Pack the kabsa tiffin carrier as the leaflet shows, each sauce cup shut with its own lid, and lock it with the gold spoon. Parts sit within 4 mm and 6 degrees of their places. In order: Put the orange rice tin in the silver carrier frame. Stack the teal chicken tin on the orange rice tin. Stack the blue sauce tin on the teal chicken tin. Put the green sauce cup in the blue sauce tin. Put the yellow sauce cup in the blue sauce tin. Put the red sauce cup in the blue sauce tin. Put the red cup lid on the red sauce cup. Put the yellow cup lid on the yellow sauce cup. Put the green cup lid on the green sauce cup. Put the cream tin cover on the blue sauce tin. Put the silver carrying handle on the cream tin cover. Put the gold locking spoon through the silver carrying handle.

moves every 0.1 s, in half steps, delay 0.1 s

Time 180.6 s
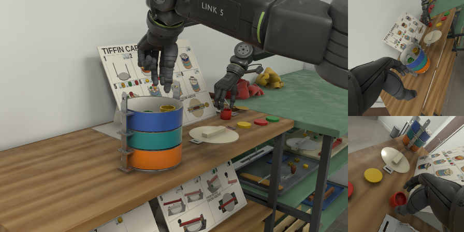C517 R549590582500600500428500431047t513510605i520570606m505570605r492534555l482533550e632519590 L497539432500600500529499404046t513490605i520431605m506431605r492466556l482467550e556509362

R502516500
R502512500m500502500
R500508500
hold
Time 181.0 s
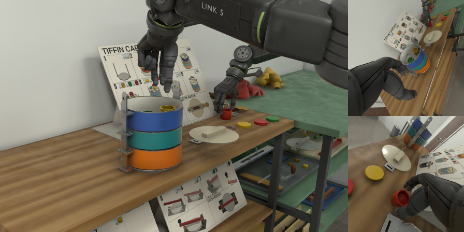C517 R549594582500600500428500431055t513505604i520573605m505573605r492534555l482533550e632521589 L497539432500600499529499404046t513490605i520431605m506431605r492466556l482467550e556509362

hold
R502498498
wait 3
Rt500506500i500495500m500495500
hold
Ri500495500m500495500
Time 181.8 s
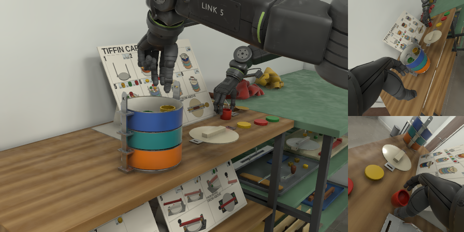C517 R549594582500600500428500431054t513506604i520573605m505573605r492534555l482533550e632522589 L497539432500600499529499404046t513490605i520431605m506431605r492466556l482467550e556509362

Rt500505500i500495500m500495500
Rt500504500i500495500m500495500
Rt500504500i500495500m500495500
Rt500504500i500495500m500495500
